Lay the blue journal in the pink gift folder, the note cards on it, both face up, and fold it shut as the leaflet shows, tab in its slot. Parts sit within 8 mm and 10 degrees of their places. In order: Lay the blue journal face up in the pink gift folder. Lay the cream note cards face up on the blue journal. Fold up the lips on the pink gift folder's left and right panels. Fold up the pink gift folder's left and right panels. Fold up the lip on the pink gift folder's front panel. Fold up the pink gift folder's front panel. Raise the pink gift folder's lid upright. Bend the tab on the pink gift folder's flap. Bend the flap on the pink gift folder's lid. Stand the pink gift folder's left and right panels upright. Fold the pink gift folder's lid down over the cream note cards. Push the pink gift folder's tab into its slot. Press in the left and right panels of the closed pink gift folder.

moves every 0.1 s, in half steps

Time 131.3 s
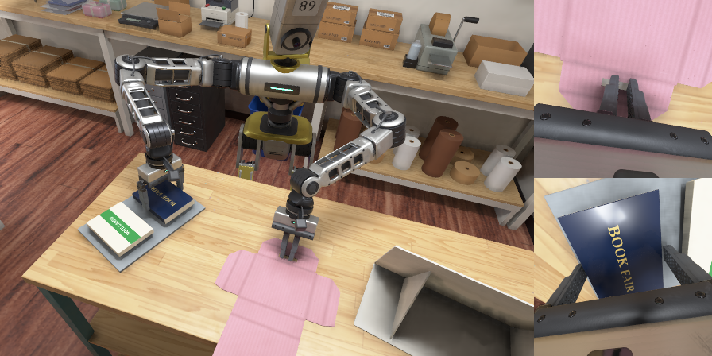C543 R435680415496600494438493422110e403614481 L525686374487591460405500530014e590620435

R499516497512500490500 L495500556500490500500
R498512499511500492460 L495500561503490499500
R500508500505500496460 L494500567503490499500
R500504500501500498460 L494500576503488499500
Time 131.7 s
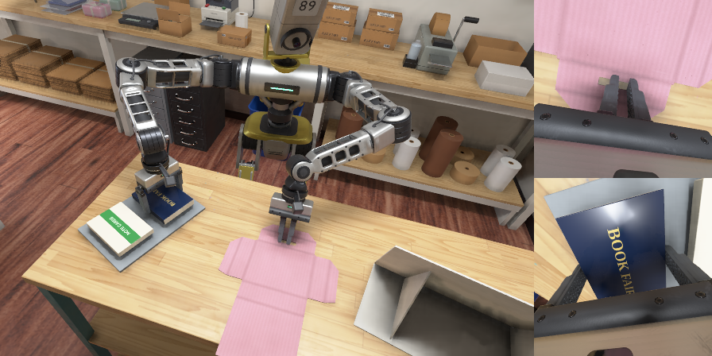C543 R435681414500600500438500422108e404615479 L524686388491591460403500523014e593616436

R500504500500500500490 L494500580503488499500
R499504502500500500490 L491500581503490499500
R499504502500500500490 L492500579503492499500
L493500578502492501500
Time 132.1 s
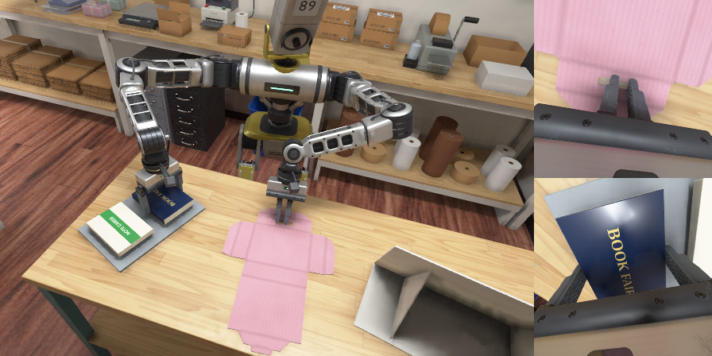C543 R435681414500600500438500422108e404615479 L523686405494591460401500516014e594614437

L494502580502492501500
L496502581503492499500e487486500
L493500582503492499500
L493500582503492499500
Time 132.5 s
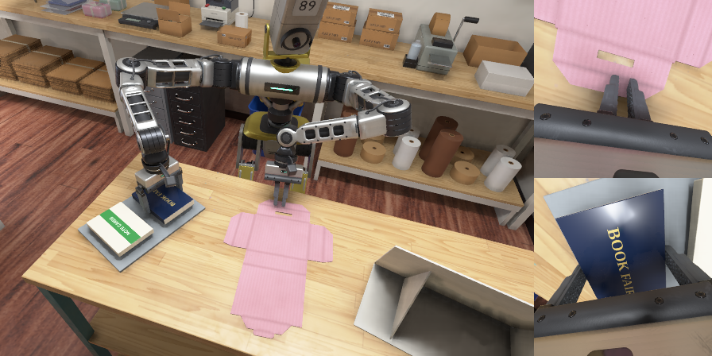C543 R435681414500600500438500422108e404615479 L521686423496592461400500510014e592611437

L494500580503494499500
L495502579503494499500
L493502573503496499500
L494504564503496499500
